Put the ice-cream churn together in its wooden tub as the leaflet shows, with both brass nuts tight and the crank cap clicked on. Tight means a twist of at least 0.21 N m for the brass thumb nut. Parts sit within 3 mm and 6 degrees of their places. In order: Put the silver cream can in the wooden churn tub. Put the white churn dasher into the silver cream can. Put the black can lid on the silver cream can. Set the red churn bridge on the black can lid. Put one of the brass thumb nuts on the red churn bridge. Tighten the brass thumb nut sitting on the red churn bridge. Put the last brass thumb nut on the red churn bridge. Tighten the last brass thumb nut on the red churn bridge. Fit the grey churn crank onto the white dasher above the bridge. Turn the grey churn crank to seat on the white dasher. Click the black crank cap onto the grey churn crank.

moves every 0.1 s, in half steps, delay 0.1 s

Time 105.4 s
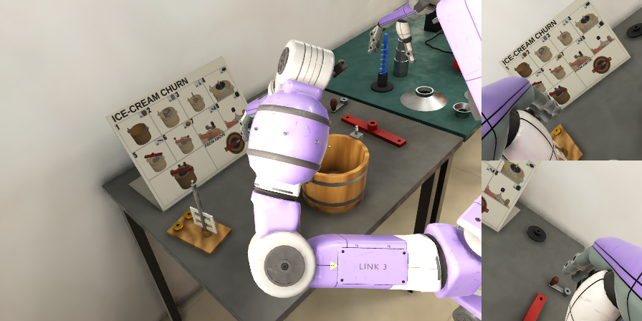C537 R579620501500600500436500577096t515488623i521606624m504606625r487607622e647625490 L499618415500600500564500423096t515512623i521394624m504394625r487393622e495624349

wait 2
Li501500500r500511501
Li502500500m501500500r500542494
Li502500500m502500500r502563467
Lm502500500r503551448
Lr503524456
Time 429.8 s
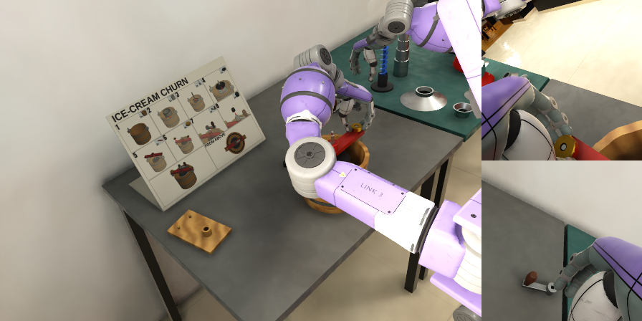C537 R571649533500600500458500591047t515516624i524577625m507578625r490540566e650625490 L552654473500600500402500479023t516472624i524433625m506434625r490457556e515627403

Lt500507500i500494500m500494500r500501502
Lt499511500i500491500m500491500r500501505
Lt499511500i500494500m500493500r500502506
Lt499508500i500498500r500502506
Lr500501505
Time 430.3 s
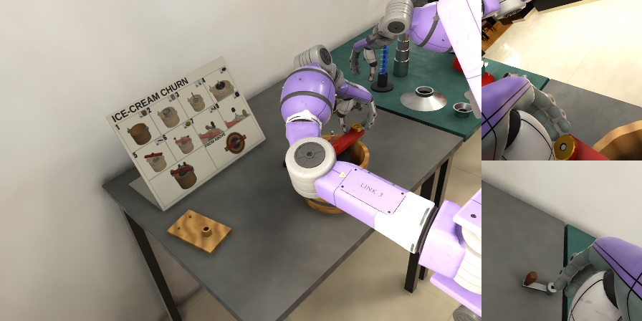C537 R571649533500600500458500591047t515516624i524577625m507578625r490540566e650625490 L552654473500600500402500479043t515483624i524425625m506426625r490460562e515627403

Lt500501500
Lt501497500r500500502
Lt501496500
hold
Lt500497500
Lt501497500
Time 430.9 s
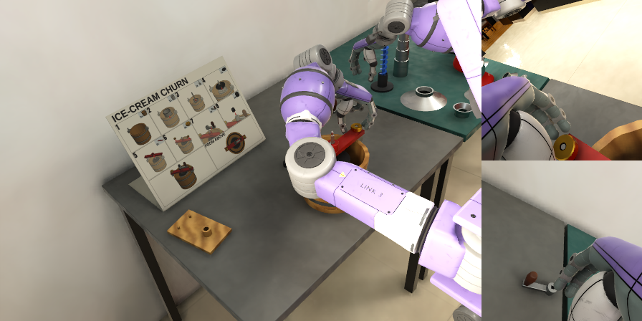C537 R571649533500600500458500591047t515516624i524577625m507578625r490540566e650625490 L552654473500600500402500479041t514482624i524426625m506425625r490460566e515627403

L500500500500498500500
L500500500500488500500t501497500
L500500500500476500500
L501500499500460500500t502496500e474492469
L501500499500448500500
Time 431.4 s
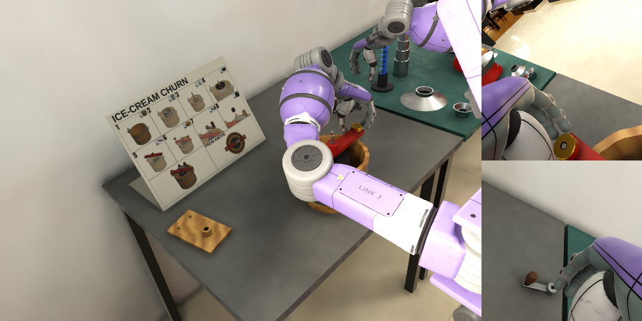C537 R571649533500600500458500591047t515516624i524577625m507578625r490540566e650625490 L551654473499600500407499463041t511482624i524426625m506425625r490460566e512627400

L503500497501444499500t506496501
L504498496501442499500t509497501
L505498494500442500500t513497501e478476459
L505500494499442499500t517498501e486468468
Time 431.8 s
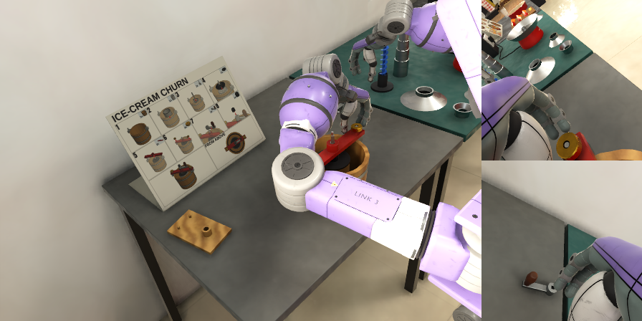C537 R571649533500600500458500591047t515516624i524577625m507578625r490540566e650625490 L551654473499600500434500425035t509476624i524426625m506425625r490460566e506623392

L504500493499442499500t518501501
L500500497501440499500t505502500
L501500499501442499500t500503500
L501500499500444500500t497503500
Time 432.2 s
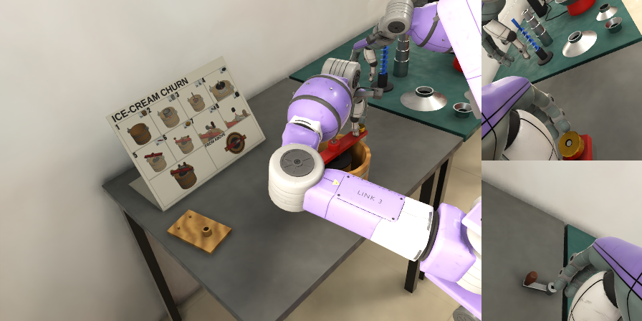C537 R571649533500600500458500591047t515516624i524577625m507578625r490540566e650625490 L552654473500600500466500406037t520478625i524426625m506425625r490460566e505617387

L501500499500454500500t497503500
L500500500500466500500t497502500
L500500500500482500500t497501500
hold
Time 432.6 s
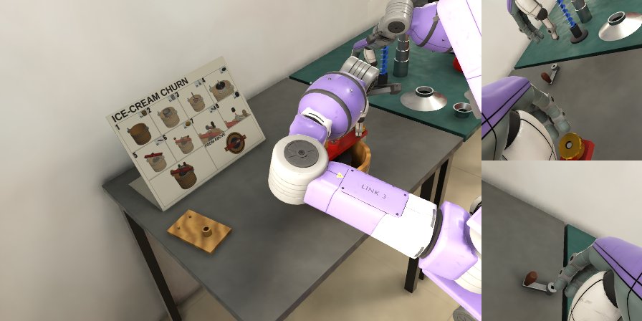C537 R571649533500600500458500591047t515516624i524577625m507578625r490540566e650625490 L552654472500600500491500400040t516481625i524426625m506425625r490460566e506613387

L500500500
Lt499500500
Lt499497500i500502500m501503500
Lt500491500i500508500m501508500
Lt500488500i500511500m500512500
Lt500488500i500511500m500512500
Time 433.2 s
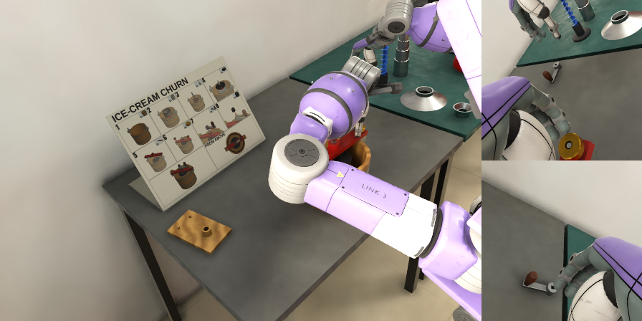C537 R571649533500600500458500591047t515516624i524577625m507578625r490540566e650625490 L552654472500600500491500400030t515476625i524431625m507431625r490460566e506613387

Lt500495499i499502500m500502499
Lt502480493i498508497m500506496r500499498
Lt504466484i497516493m499511493r500500497
Lt505462481i497520492m499515493
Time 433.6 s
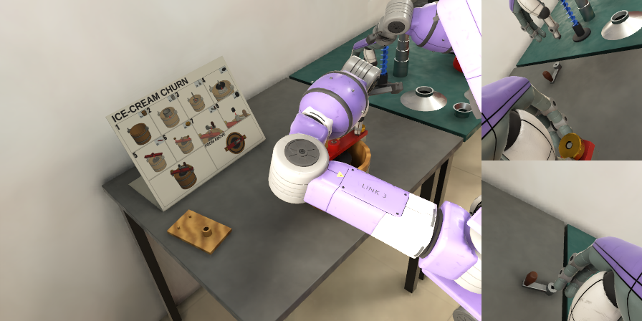C537 R571649533500600500458500591047t515516624i524577625m507578625r490540566e650625490 L552654472500600500491499400018t514470624i524434625m506440623r490459565e506613387

Lt507463481i497522492m499511495r500500497
Lt511466482i496526490m500509496r500500497
Lt512466482i496527489m500504499
Lt512467484m500501501r500500497
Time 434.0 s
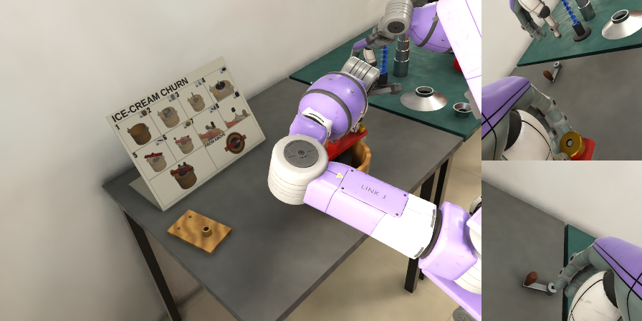C537 R571649533500600500458500591047t515516624i524577625m507578625r490540566e650625490 L551654472500600500491500400006t510463622i524434625m506451618r490460561e506613386

Lt512470486i495521492m500499502
Lt508480492i492517495m499504499r500499497
Lt503493498i494509498m499507498
Lt502499501i498506499m500505499r500499498
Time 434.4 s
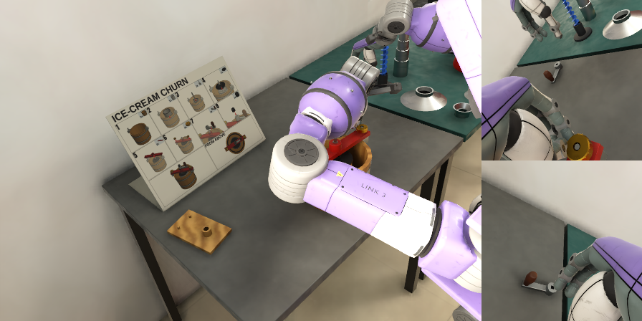C537 R571649533500600500458500591047t515516624i524577625m507578625r490540566e650625490 L551654473500600500491500400000t515449618i524443624m505445623r490459558e506613387

Lt502503502i499505499m501503500r500499499
Lt501506503i500503499m501502500r500499499
L504502496500506500500t501508503i500503500m500501500r500499500
L504502496500512500500t501509504i500502500m500501500r500499501
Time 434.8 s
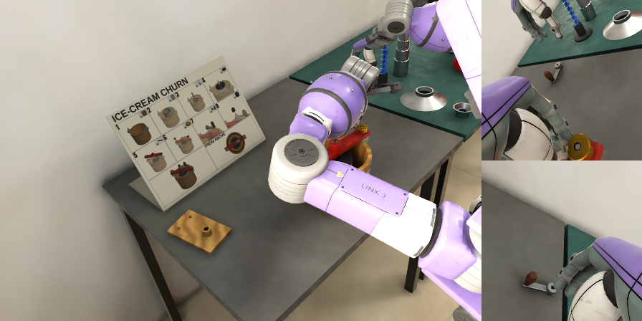C537 R571649533500600500458500591047t515516624i524577625m507578625r490540566e650625490 L551654473500600500491500400000t514451619i523442625m506444624r490458556e506613387

L504502496499516499500t501510504i500502500m500500501r500500502e496506496
L505504494499522499500i500501500r500501503
L505504494500524500500t501510503r500501504
L504506493500524500500r500501504
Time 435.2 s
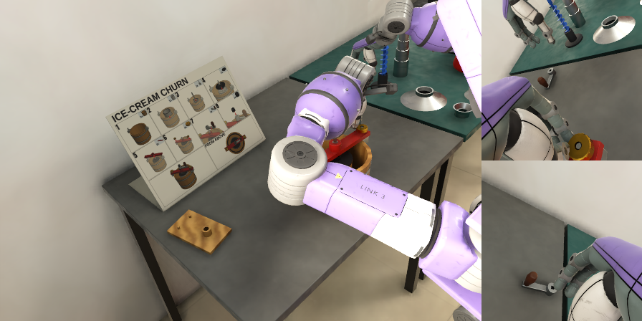C537 R571649533500600500458500591047t515516624i524577625m507578625r490540566e650625490 L551653473500600501476501403000t514453621i524441626m506444625r490458559e505615386

L505506494499524499500m500499499r500501503
L505504494497526500500i500502499r500501502
L505504494497526500500t502506502i500502499m500499500r500501502
L507504495499526499500
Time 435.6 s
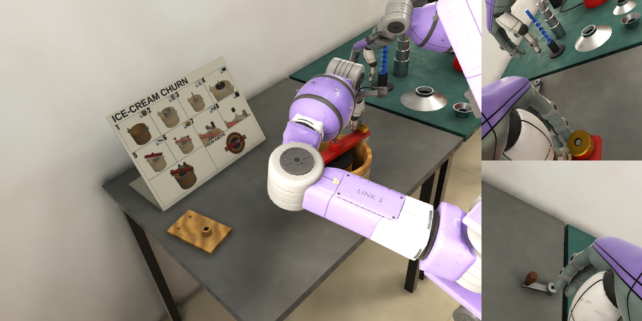C537 R571649533500600500458500591047t515516624i524577625m507578625r490540566e650625490 L551654473500600500462500408004t514461623i523439626m506443624r490459562e505618387

L507504495500526500500t501502501
L505504494500524500500r500500501e502506507
L505502494497520500500
L505502494497516500500
